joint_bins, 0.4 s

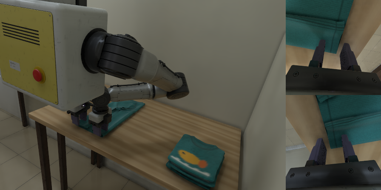R joints 68 16 -125 142 42 -87 45, 171 -68 31, 6 1 -100, 100 1 6, 37. L joints 72 12 -128 141 44 -83 50, 172 62 32, 6 0 -100, -100 -1 -6, 36. Torso joints 356. Base. Camera -393 -521 533, 83 39 -40, 47 -87 12

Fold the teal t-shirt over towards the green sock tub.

124 125 123 126 118 122 132 99 124 125 123 127 117 122 132 96 128 128 128 128
